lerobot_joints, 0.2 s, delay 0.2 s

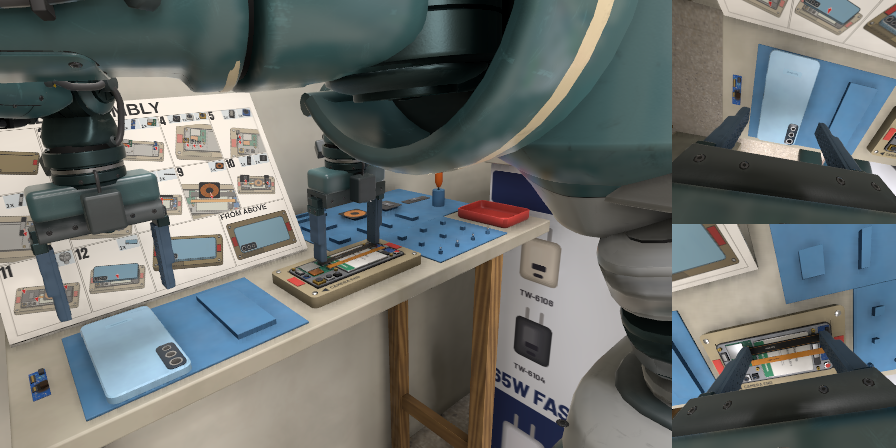R joints 79 14 -91 104 -105 89 -90, 377 19 34, 6 1 -100, 2 -100 0, 94. L joints 86 79 -92 122 -94 86 43, 362 341 74, 0 0 -100, 1 -100 0, 92. Torso joints 379. Base. Camera -116 395 271, 77 -56 -31, -60 -80 -6
{"right_j1.pos": 78.8, "right_j2.pos": 13.5, "right_j3.pos": -91.1, "right_j4.pos": 104.1, "right_j5.pos": -104.7, "right_j6.pos": 88.7, "right_j7.pos": -90.3, "right_grip.pos": 85, "left_j1.pos": 86.2, "left_j2.pos": 78.9, "left_j3.pos": -91.7, "left_j4.pos": 121.8, "left_j5.pos": -93.7, "left_j6.pos": 85.9, "left_j7.pos": 43.4, "left_grip.pos": 83, "t1.pos": 378.8, "forward.pos": 0.0, "left.pos": 0.0, "turn_left.pos": 0.0}

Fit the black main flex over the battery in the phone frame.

{"right_j1.pos": 78.4, "right_j2.pos": 13.1, "right_j3.pos": -90.4, "right_j4.pos": 101.5, "right_j5.pos": -101.7, "right_j6.pos": 89.4, "right_j7.pos": -92.2, "right_grip.pos": 85, "left_j1.pos": 86.2, "left_j2.pos": 78.9, "left_j3.pos": -91.7, "left_j4.pos": 121.8, "left_j5.pos": -93.7, "left_j6.pos": 85.9, "left_j7.pos": 43.4, "left_grip.pos": 83, "t1.pos": 378.8, "forward.pos": 0.0, "left.pos": 0.0, "turn_left.pos": 0.0}
